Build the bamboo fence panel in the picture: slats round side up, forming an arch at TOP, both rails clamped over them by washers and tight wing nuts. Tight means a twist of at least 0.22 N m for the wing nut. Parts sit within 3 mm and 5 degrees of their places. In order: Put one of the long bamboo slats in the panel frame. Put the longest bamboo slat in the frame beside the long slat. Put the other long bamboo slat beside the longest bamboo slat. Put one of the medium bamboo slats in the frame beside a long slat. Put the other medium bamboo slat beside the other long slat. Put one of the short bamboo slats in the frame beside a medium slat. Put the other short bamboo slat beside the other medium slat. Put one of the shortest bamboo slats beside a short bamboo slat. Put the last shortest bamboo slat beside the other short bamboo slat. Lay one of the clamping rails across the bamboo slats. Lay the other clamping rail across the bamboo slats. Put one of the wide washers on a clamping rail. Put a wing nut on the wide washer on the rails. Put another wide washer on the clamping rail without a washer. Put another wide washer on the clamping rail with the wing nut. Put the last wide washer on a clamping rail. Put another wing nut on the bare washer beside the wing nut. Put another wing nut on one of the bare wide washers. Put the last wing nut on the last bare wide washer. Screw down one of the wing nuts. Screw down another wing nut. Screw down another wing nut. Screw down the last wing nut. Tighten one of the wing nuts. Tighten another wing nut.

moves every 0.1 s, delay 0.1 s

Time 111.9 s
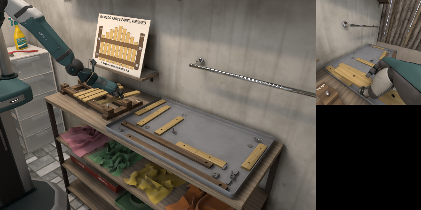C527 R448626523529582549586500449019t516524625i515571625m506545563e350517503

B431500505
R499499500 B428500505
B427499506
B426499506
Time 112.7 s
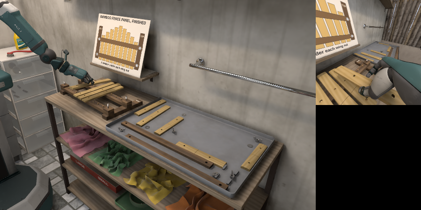C527 R403626565528582550587500451019t516524625i515571625m506545563e306517542

B440500504
B446500505
B453500504
B461500503
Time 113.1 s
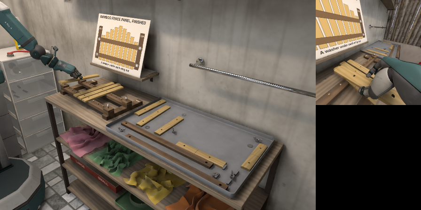C527 R385626581528582550588500452019t516524625i515571625m506545563e286517559

B470500502
B478500502
B487500501
hold
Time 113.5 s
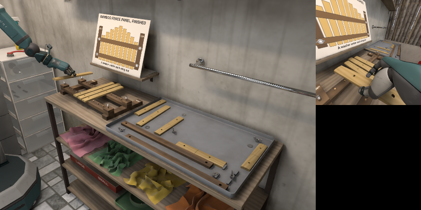C527 R372626592527582551588500453019t516524625i515571625m506545563e276517567

hold
hold
hold
hold
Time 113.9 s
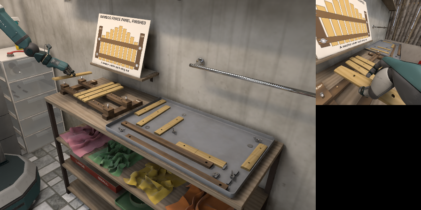C527 R371626593527582551588500453019t516524625i515571625m506545563e274517568

hold
R498501486502504496500
R498503474504507492500
R509509474506509487500
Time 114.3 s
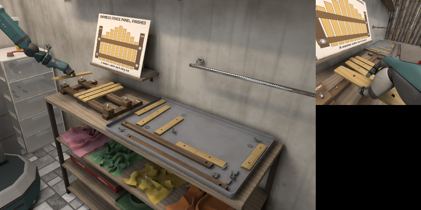C527 R371626593528582551588500453019t516524625i515571625m506545563e275517568

R524516484507507485500
R535519505506503489500t501509498
R539517523504498493500t501511498i501490498
R533512530502496496500t501513497i501488497
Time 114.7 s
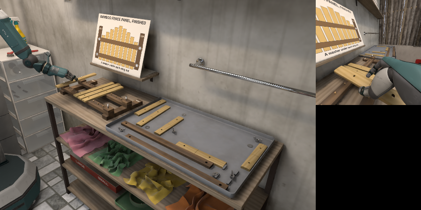C527 R378630585546571554582490443019t516524625i515571625m506545563e284525566

R525510526501496498500t502515497i502486497
R514511515t502516496i502484496
R505515506t502518495i503483496
R500515501t501515496i502485496
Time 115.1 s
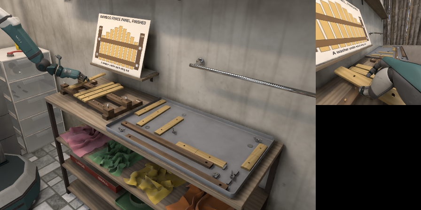C527 R390635595547567557584487447018t516524624i515571625m506545563e292534571

R500512500t500509498i501491498
R500508500t500506499i500492499
R500505499i501492499
hold
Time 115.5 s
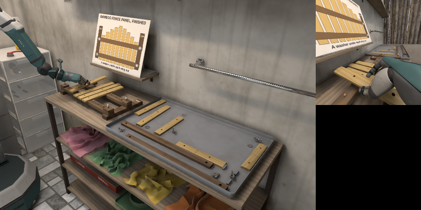C527 R390641596547567558584487447019t516524624i515571625m506545563e295538572

Rt501508498
hold
hold
R499499501503501500500
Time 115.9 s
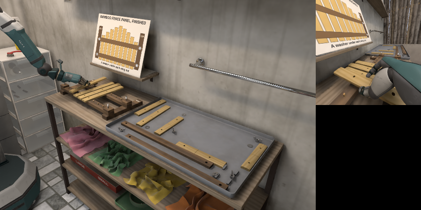C527 R390642596547567558584487447019t516524624i515571625m506545563e295538571

R499498501505502500500
R499500501
R500503500
R500505500
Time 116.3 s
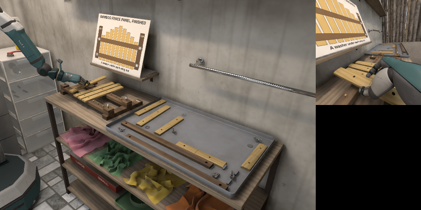C527 R390642596548564560583490445019t516524624i515571625m506545563e295538572

R500505500
R499504500
R500504500
R500505500
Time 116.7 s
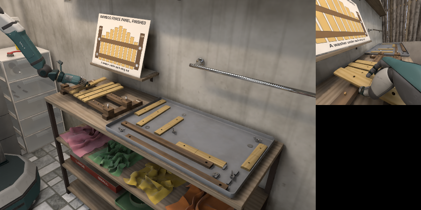C527 R390643597548565560583490445019t516524624i515571625m506545563e296539572

R501505500
hold
R501501499
hold
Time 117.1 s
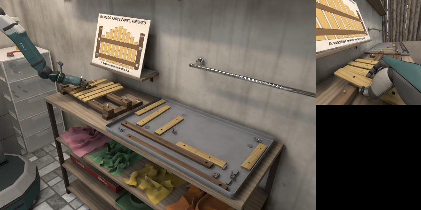C527 R391645597548565560583490445019t516524624i515571625m506545563e297541572

hold
R499501501
R498501501501500500500
hold
